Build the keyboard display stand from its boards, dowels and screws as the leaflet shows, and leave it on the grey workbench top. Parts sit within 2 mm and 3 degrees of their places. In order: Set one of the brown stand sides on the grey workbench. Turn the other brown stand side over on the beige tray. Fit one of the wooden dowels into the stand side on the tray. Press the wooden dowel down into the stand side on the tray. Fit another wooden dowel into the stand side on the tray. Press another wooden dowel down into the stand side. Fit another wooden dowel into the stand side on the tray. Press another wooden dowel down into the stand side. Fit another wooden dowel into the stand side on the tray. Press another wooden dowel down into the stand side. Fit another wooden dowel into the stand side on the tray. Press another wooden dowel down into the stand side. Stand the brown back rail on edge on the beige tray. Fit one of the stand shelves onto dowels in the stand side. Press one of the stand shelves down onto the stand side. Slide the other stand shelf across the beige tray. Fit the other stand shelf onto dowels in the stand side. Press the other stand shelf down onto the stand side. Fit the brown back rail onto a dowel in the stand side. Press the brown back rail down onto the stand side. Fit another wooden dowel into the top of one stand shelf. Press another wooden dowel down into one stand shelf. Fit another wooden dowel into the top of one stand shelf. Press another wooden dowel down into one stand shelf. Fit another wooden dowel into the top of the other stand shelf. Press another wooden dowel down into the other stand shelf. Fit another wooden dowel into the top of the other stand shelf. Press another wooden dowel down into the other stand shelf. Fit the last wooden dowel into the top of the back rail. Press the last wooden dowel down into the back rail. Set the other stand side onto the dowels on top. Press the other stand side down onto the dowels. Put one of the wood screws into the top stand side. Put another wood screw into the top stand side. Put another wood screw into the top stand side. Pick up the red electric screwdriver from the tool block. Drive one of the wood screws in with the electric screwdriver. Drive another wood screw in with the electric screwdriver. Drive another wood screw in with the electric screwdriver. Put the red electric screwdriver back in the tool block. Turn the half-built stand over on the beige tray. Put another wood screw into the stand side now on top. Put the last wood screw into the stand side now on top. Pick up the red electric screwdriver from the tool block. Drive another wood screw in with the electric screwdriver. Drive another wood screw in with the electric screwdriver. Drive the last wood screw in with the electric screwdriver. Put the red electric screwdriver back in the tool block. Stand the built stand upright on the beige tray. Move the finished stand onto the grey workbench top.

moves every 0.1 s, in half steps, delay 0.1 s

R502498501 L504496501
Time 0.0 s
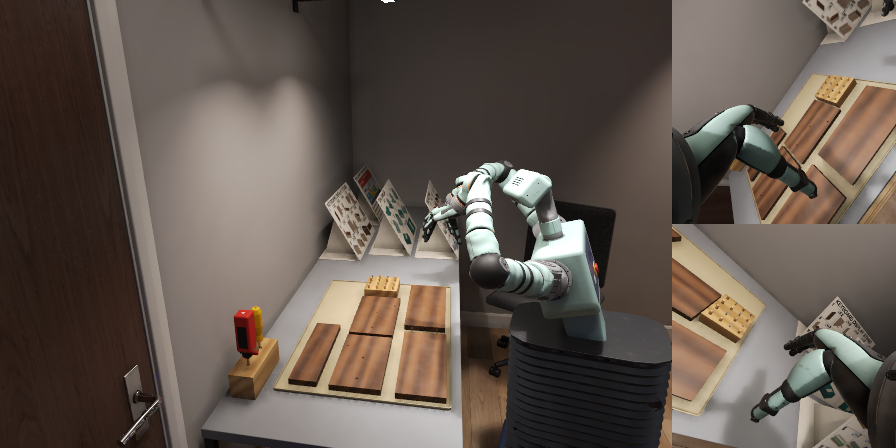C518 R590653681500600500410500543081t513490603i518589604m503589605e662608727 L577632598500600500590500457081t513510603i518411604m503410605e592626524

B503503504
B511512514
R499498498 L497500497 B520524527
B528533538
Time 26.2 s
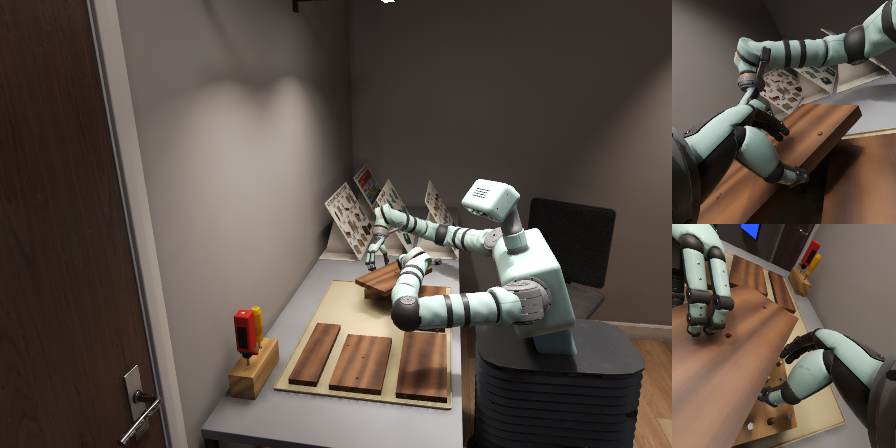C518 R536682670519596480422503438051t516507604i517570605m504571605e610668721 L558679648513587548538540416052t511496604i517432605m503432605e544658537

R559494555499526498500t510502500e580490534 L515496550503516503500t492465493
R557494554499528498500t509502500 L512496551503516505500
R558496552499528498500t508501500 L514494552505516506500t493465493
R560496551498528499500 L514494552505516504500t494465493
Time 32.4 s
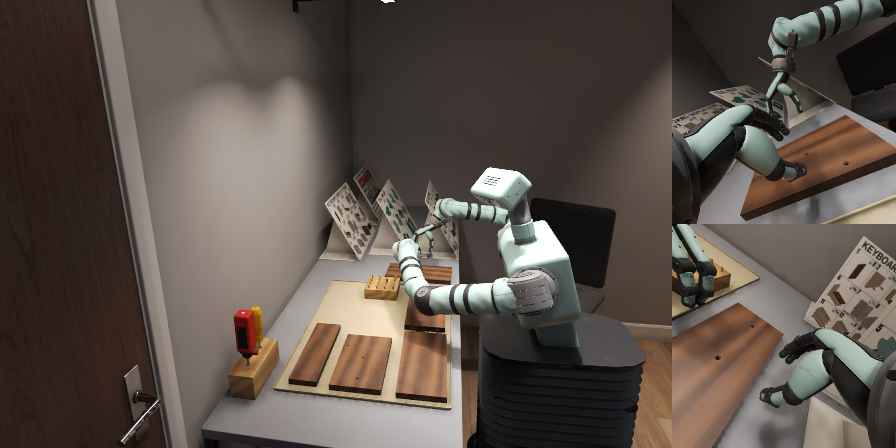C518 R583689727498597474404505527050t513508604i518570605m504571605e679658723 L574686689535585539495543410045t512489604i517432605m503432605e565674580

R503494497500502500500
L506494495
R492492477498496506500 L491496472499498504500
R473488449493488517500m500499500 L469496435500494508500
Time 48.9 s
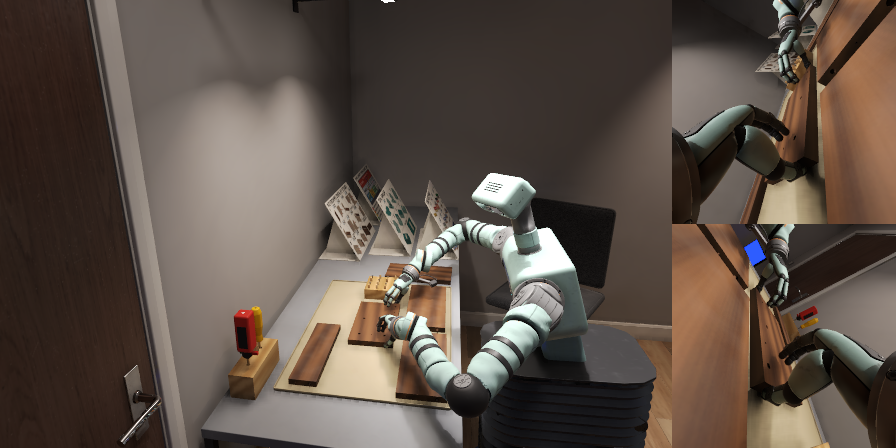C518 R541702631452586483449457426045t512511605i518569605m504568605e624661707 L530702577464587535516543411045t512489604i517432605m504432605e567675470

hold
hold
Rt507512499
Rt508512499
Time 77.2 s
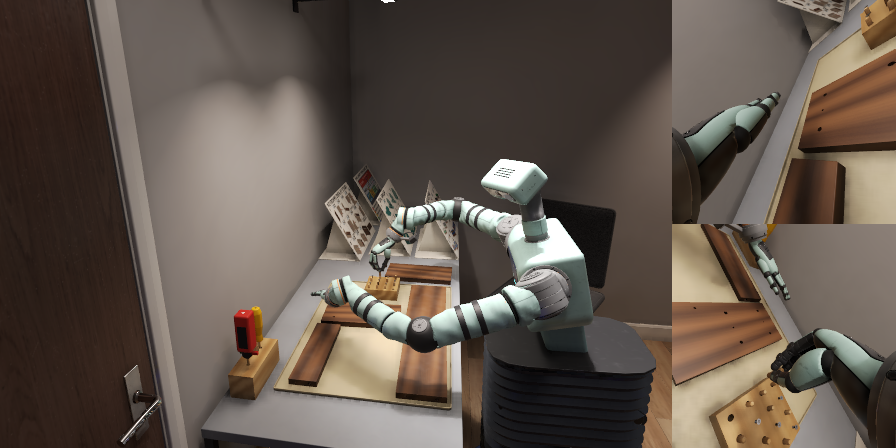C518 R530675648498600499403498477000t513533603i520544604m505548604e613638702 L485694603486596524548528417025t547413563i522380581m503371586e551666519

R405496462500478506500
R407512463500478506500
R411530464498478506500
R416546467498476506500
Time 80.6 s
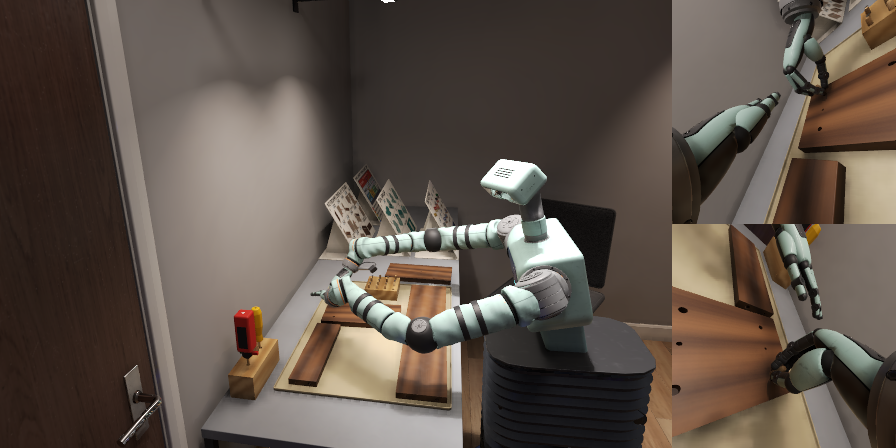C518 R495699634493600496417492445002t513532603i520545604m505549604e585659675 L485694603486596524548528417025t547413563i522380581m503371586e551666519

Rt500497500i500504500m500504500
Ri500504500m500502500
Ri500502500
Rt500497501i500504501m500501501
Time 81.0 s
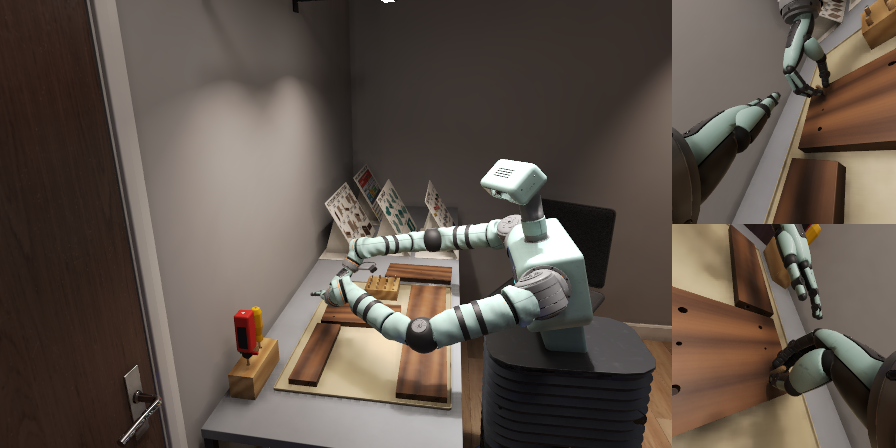C518 R495699634493600496417492445009t513529603i520550604m505552604e585659675 L485694603486596524548528417025t547413563i522380581m503371586e551666519

Rt500497501
Rt500496501m500501501
R502486499i500502500m500501500
R504468499m500501500
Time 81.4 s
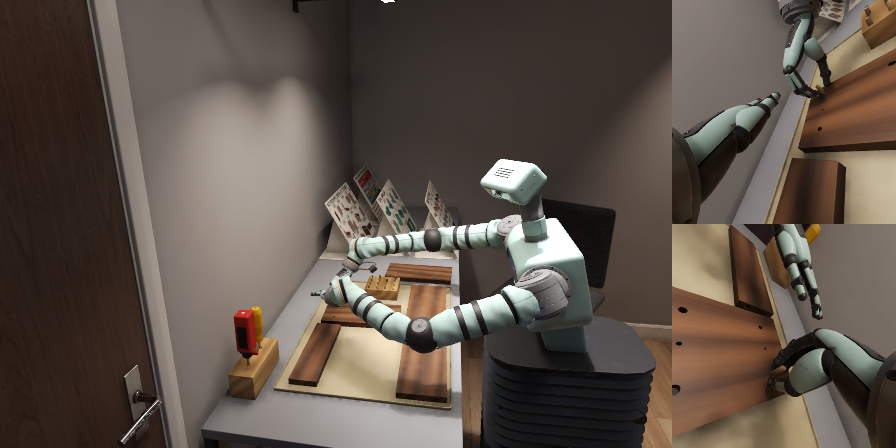C518 R495698634493600496417492445015t513526604i520553605m505553605e585658675 L485694603486596524548528417025t547413563i522380581m503371586e551666519

R510450503500504500500
R522436509500512500500
R543440519501522496500
R568454530500528494500
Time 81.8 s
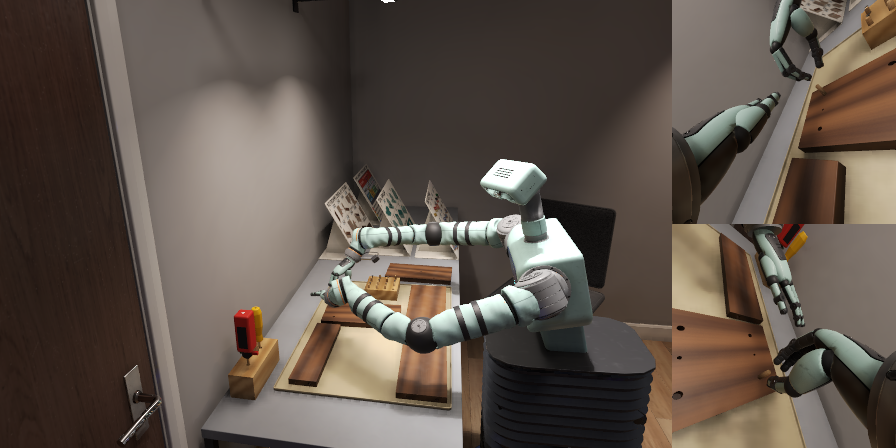C518 R498688636493600496413492451016t513525604i520554605m505554605e587654678 L485694603486596524548528417025t547413563i522380581m503371586e551666519

R584478539500530494500e558470565 L507502519502496501500
R592502541502530494500 L515510550504490501500
R594516544502528494500 L519516570503486503500
R592524543500526494500 L519520578503484505500
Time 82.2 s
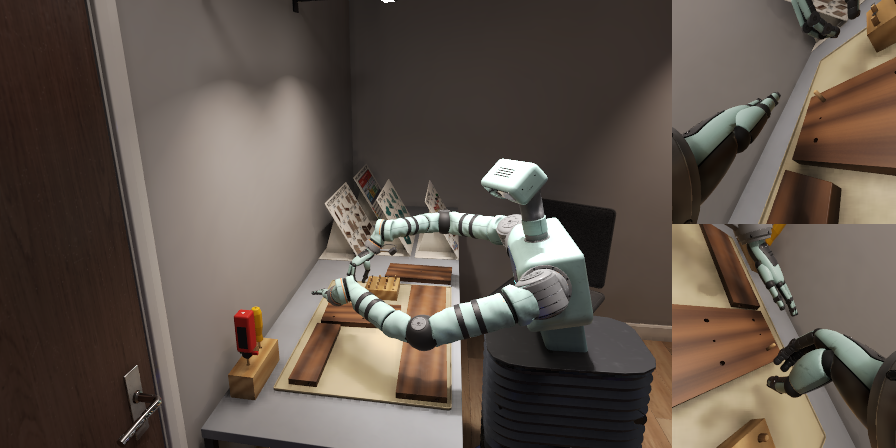C518 R516685644495600498404495472017t513525604i520554605m505554605e600647693 L487696611484595525552530420025t547413563i522380581m503371586e552667523

R590524541500526494500 L519520578505484504500
R592518541502528494500 L520518576505484504500
R572508531502522494500 L520516576505484506500
R536502512 L520518576505484506500
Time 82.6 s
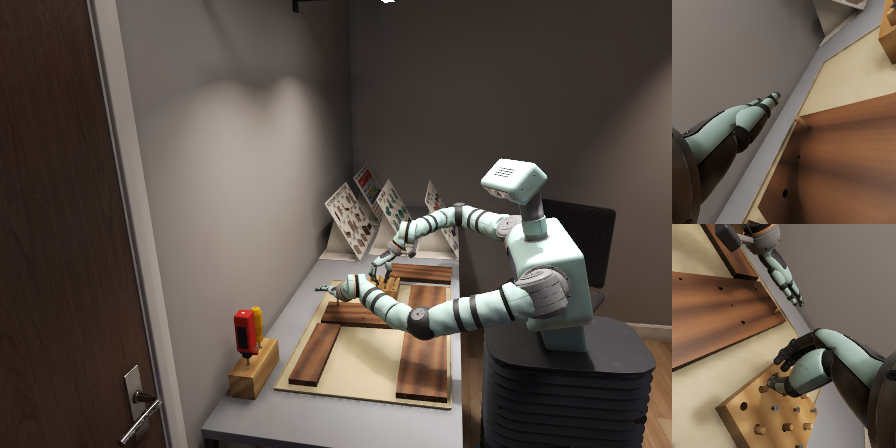C518 R536690654498600500400498492017t513525604i520554605m505554605e616644703 L490701628479594526561533428025t547413563i522380581m503371586e555668537

L515514556503488503500
L510506524
L503498503
hold
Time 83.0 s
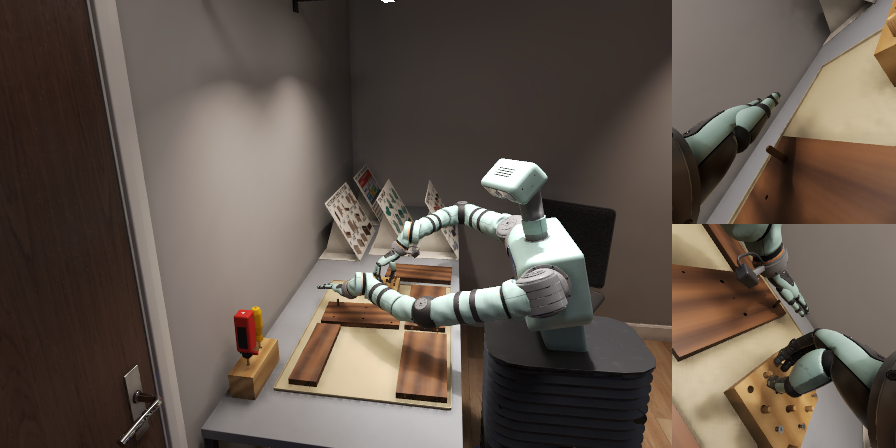C518 R538690655500600499400500494017t513525604i520554605m505554605e619643704 L492704639476594526565535433025t547413563i522380581m503371586e560667550

hold
L507516496501500502500
L507538496
L504538495499502502500
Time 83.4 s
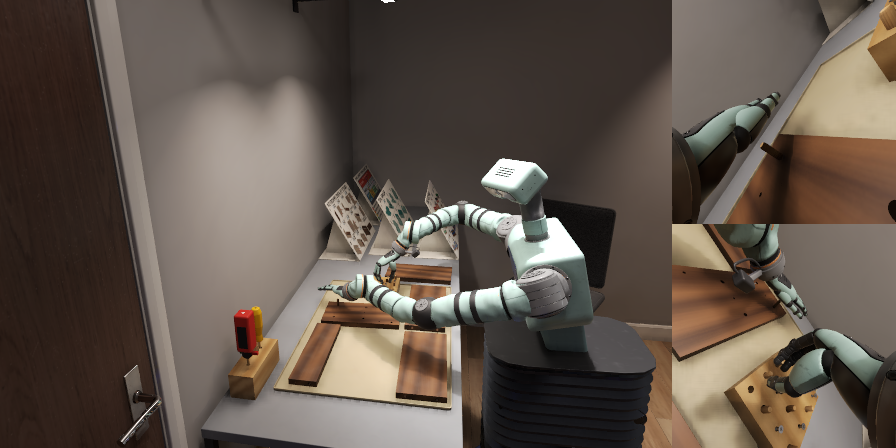C518 R538690655500600500400500494017t513525604i520554605m505554605e619642704 L492707639475593526565536433025t547413563i522380581m503371586e560668550

L503530497
L503524497
R502498499 L503520497
R501510498 L504520495
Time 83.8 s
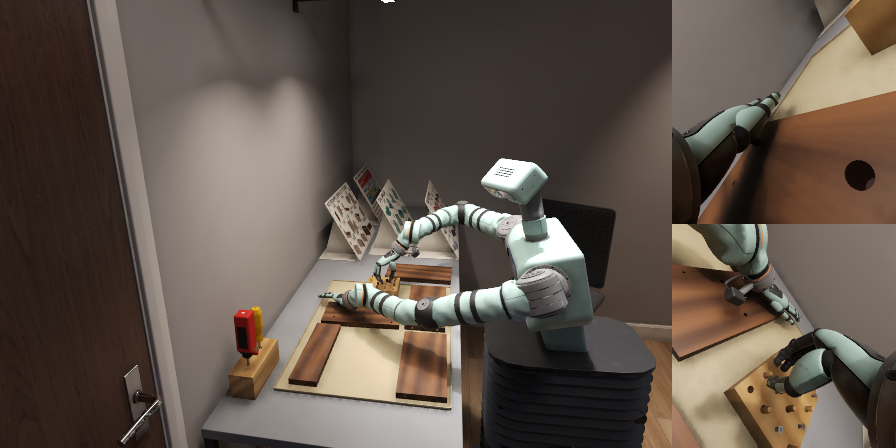C518 R538690655500600500400500494017t513525604i520554605m505554605e619642704 L492714639475593526564536432025t547413563i522380581m503371586e562669553

R499520496501502498500 L504520495
R499522498 L501524496
R499516498 L501524498
R498506499 L501522496501498502500
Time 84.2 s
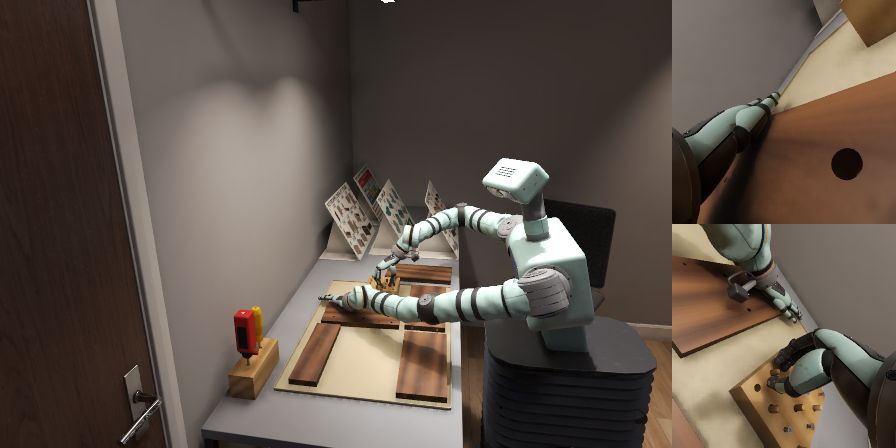C518 R538695654500600500400500494016t513525604i520554605m505554605e618645704 L492716639475593526564536432025t547413563i522380581m503371586e564667558

L501522496
R498500499
hold
hold
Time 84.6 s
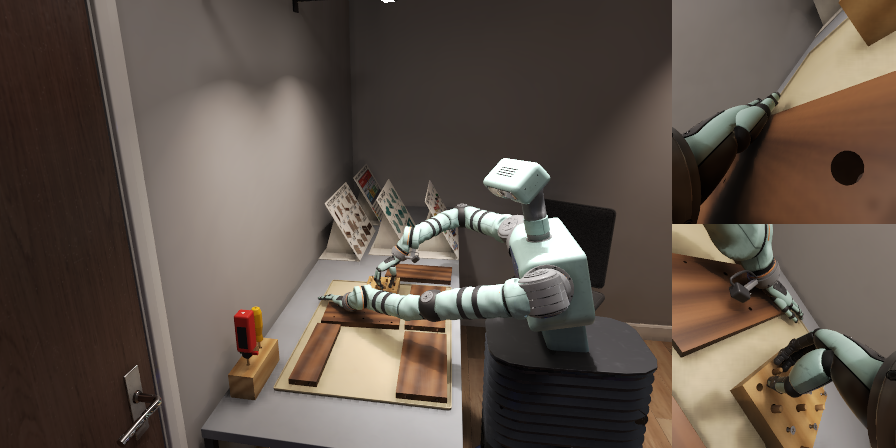C518 R538695655500600500400500494016t513525604i520554605m505554605e618646704 L492716639475593526564536432025t547413563i522380581m503371586e564667559

hold
R496498501m500501501
hold
R496498501
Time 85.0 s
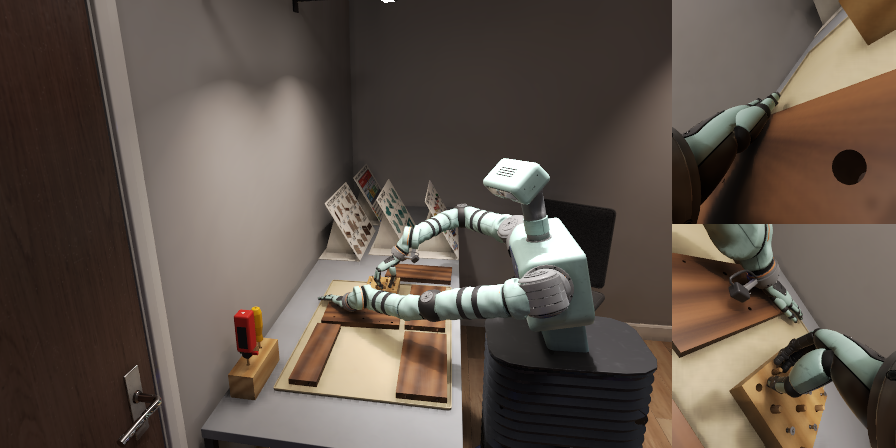C518 R538695655500600500400500494016t513525604i520554605m505552605e618646704 L492716639476594526564535432025t547413563i522380581m503371586e564667559

Rm501503501
hold
L503520497
Rt500503500i500498500m500499501
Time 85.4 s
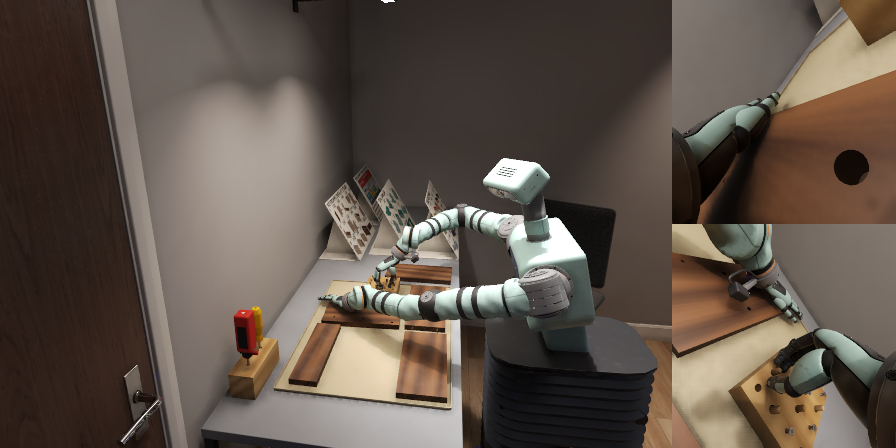C518 R538695655500600500400500494016t513525604i520554605m506552605e618646704 L492716639476594526564535432025t547413563i522380581m503371586e564667559

Rt500505500i500496500m500496500
Ri500495500m500495500
Rt500505500i500495500
Rt500501500i500499500m500499500
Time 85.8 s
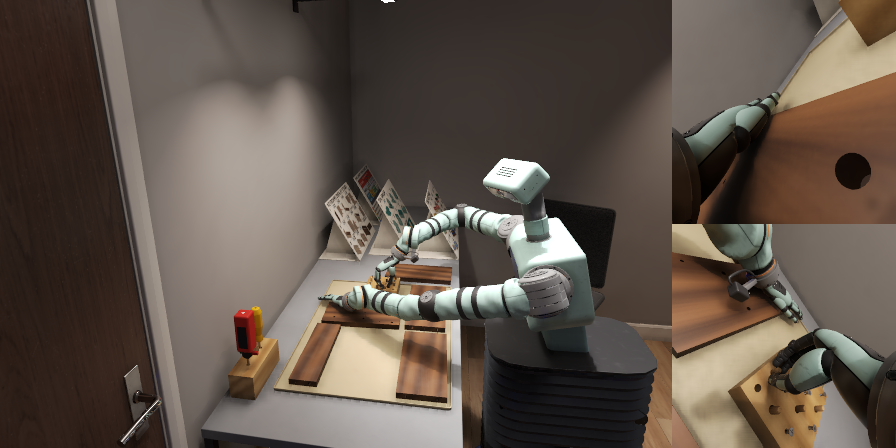C518 R538695655500600500400500495007t513529605i520550605m506548605e618646704 L492716639475594526564535432025t547413563i522380581m503371586e564667559

Rt500506498i499498499m499497499
Rt500501500i500499500m500499500
Rt500504499i499497500m500497499
Rt500505499
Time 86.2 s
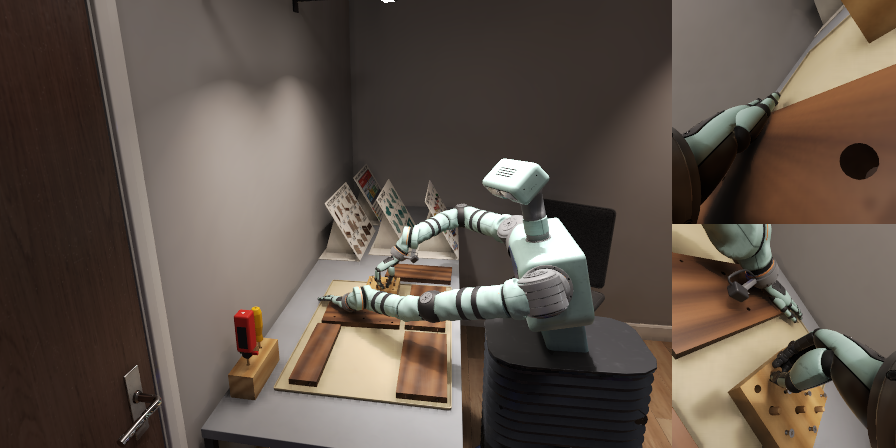C518 R537695655500600500400500494003t513532604i520548605m506546605e618646704 L492716639476594526564535432025t547413563i522380581m503371586e564667558

Rt500506498i499497499m500497499
Ri500497499
Lt499499499
Ri500496499
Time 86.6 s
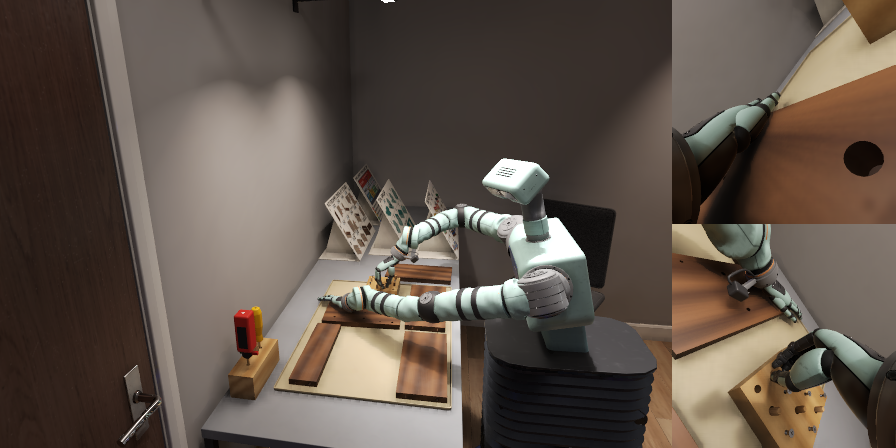C518 R537695655500600500400500494000t513533604i520547605m506545605e618645704 L492716639476593527564535432025t547413563i522380581m503371586e564667558

R500500500
R502500501
hold
Rt501504499i499497499 Lt500500501
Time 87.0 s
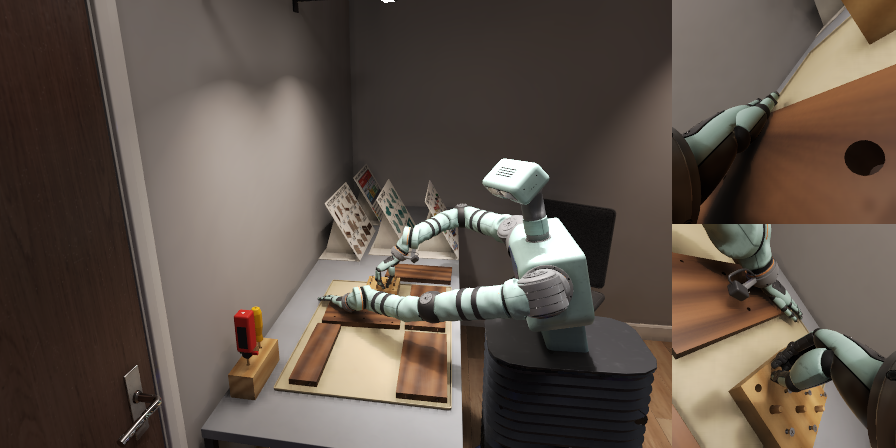C518 R538695655500600500400500494000t513534604i521547605m506545605e618645704 L492716639476593527564536432024t546412562i522380581m503371586e564667558

Rt501503499
hold
Ri499498499 Lt500501501
R500496500t500502499m499500500 L505508497
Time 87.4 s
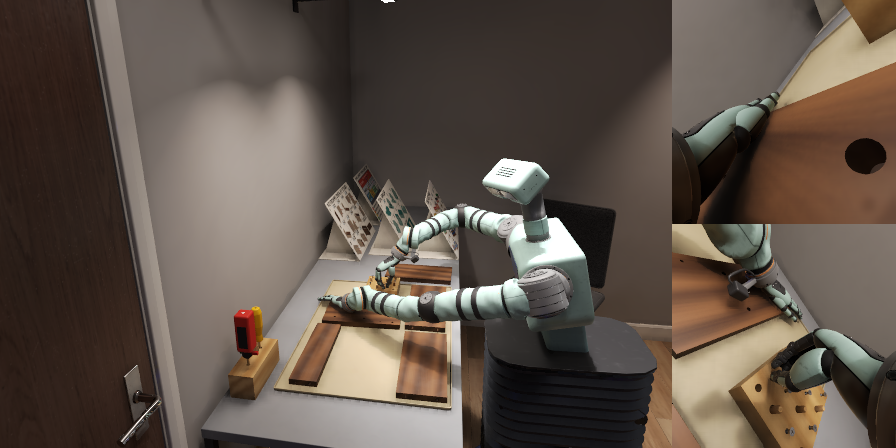C518 R538695655500600500400500494000t513533604i520547605m506544605e618645704 L492716639476593527564536432024t546412562i522380581m503371586e564667558

R500492500 L508490494
R501482498t500504499i499497499 L508468494
R501466496t501505499m500499500 L506440495t500500499
R498450491502496501500t501503499m501500500 L505424489501502502500e476484468
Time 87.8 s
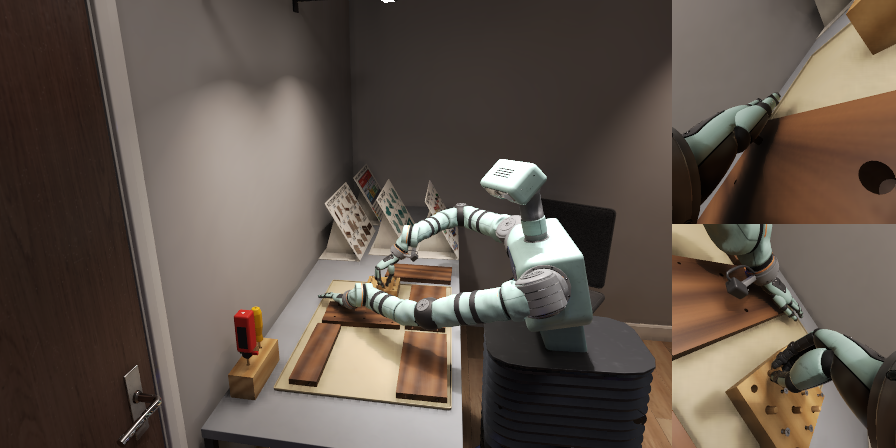C518 R537693655500600500400500495000t513533604i520547605m505545605e619645704 L492712639475593526564536432025t547413563i522380581m503371586e562670553

R488436484501490502500 L503418476500504500500
R470430473499486502500 L496424457498506499500t500499500
R454434458499482502500 L489438437497510497500
R441444445499480504500 L486458419497512497500
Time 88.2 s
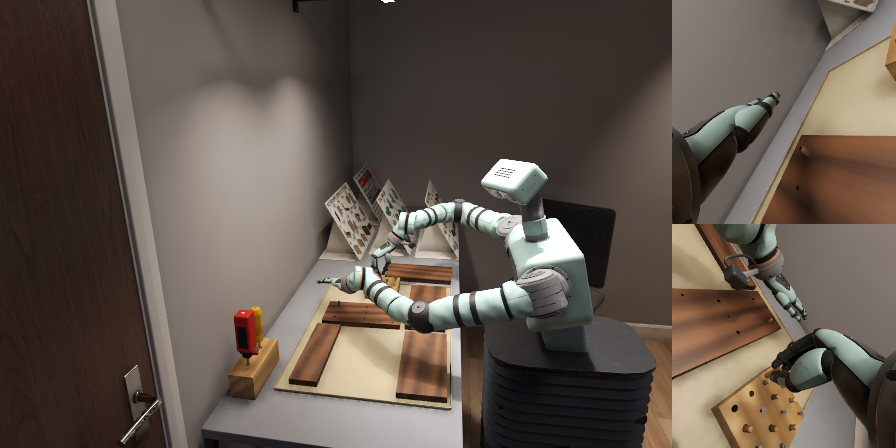C518 R533679651499600500401499486000t513533604i520547605m506545605e615640702 L491695632476593526562535430025t547413562i522380581m503371586e556667543

R430458438499480504500 L483478408497512497500
R427474435499480504500t500504499m500499500 L482494403497512495500
R426488433499480504500t500505499i499496499 L482504403497510495500t501500500
R424504432498480506500 L482510403497510497500
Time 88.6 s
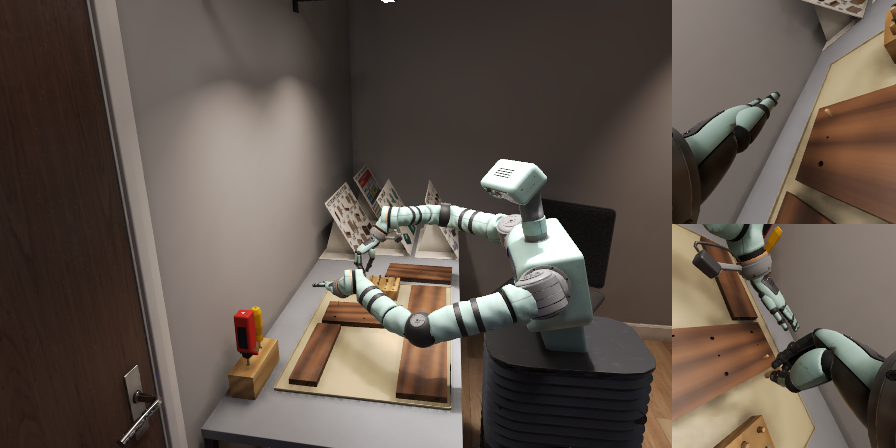C518 R517672637498600499404497471000t513533604i520547605m506545605e599640693 L487692612480595526556532424024t547412562i522380581m503371586e552666526

R426518433498482506500m500498499 L480512403497510497500
R431532436498482506500t500503499m500499499 L480510403497510497500t498499500
R434546441498480506500t500502500i500497499 L482504403497510497500t497499500
R442560450498480506500t500501500i500498499m499500500 L487500423497508497500
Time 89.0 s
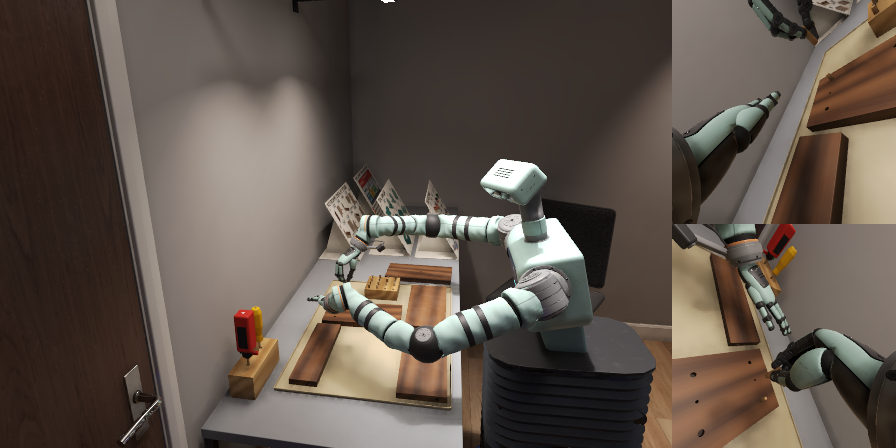C518 R500677623496600497410495456000t513533604i520547606m506544605e585645677 L483695591483595525551530419025t547413562i522380581m503371586e552668511

R453576459498482506500 L495498461499504498500t499500500
R470576473500486506500m500501501 Lt501501500
R488558490501492504500t500501500i499499500
R500536500
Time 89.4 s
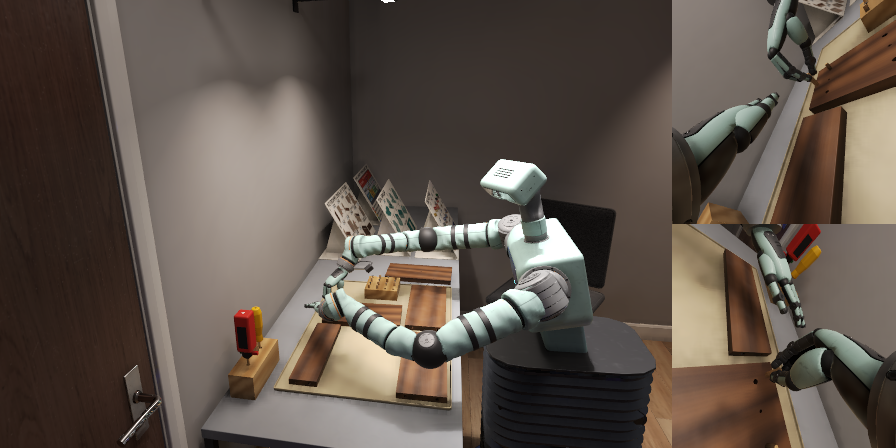C518 R490693615494600495417492445001t513533604i520547605m505545605e578656663 L481695583485596524549528417024t546413562i522380581m503371586e553667505

R506516502 Lt501500500
hold
hold
hold
Rt501500499
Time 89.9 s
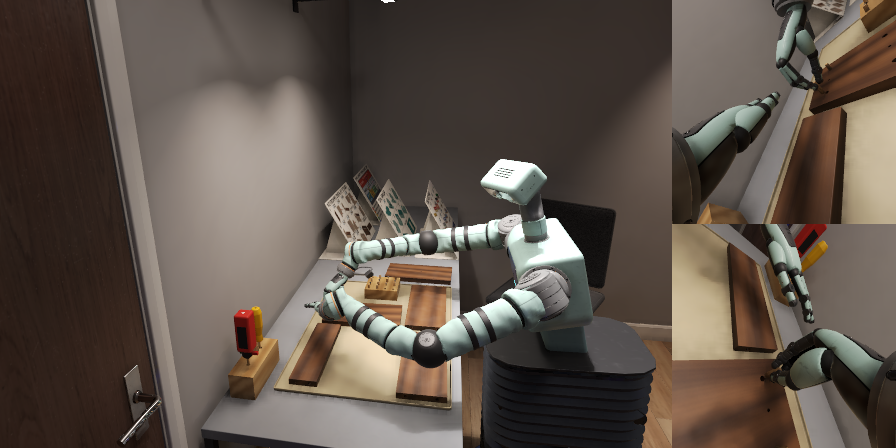C518 R491695615493600495417492445001t513533605i520547606m505545605e578657663 L481695584485596524549528417025t547413562i522380581m503371586e553667505

hold
R506496500 L502498501
Rt500501500
Rt500502500
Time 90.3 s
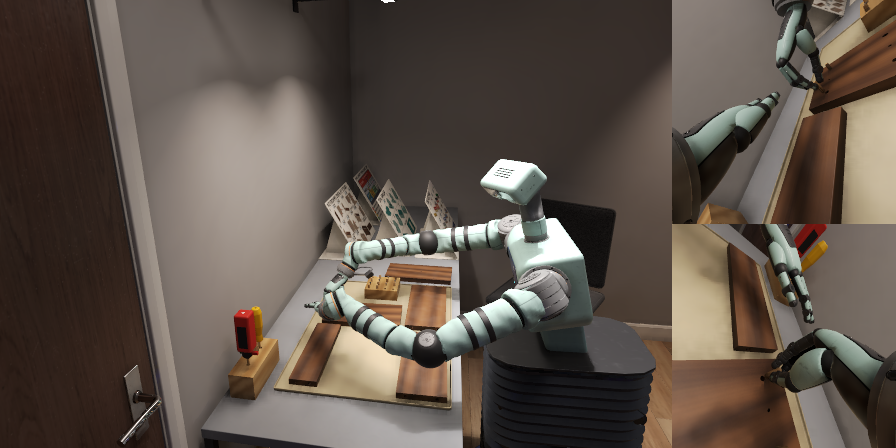C518 R491695615493600495417492445002t513532604i520547606m505545606e578657663 L481695584485596524549528417025t547413562i522380581m503371586e553667506

Rt500504499i500498499m500499499
Rt500503499
Rt500502499i500499499
R508498502t500501500
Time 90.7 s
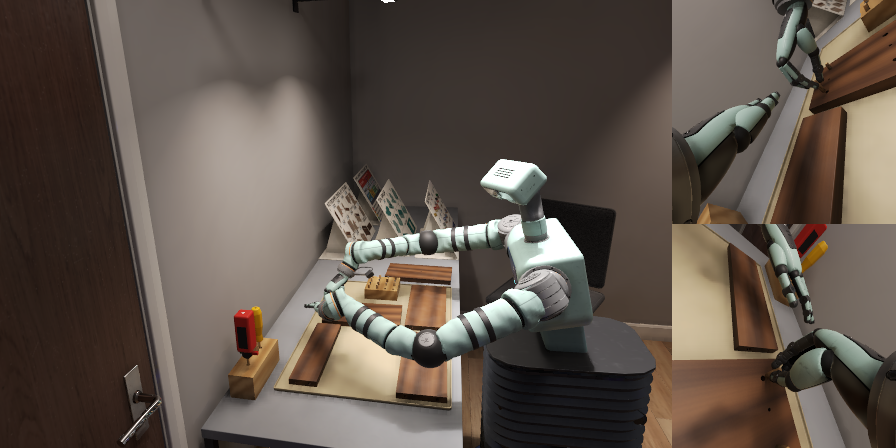C518 R491695615493600495417492445001t513533604i520547605m505545605e579657663 L481695584485596524549528417025t547413562i522380581m503371586e553667506

R508500502t500502500
Rt500505498i499497499m500498499 L504496501
R504498499t500506498
Rt500504499
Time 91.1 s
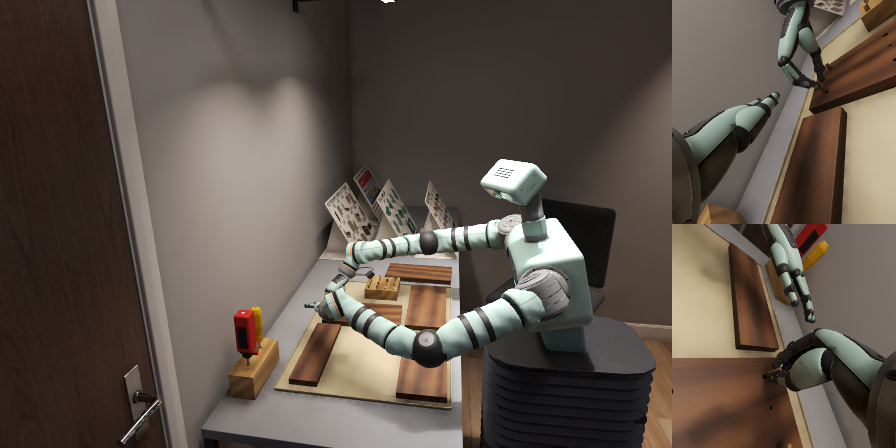C518 R491696615493600495417492445000t513533604i520547605m505545605e579657664 L481695584485596524549528417025t547413562i522380581m503371586e553667506

Rt500504499
R504496501t501505498
R506496502t501505498
Rt500503499
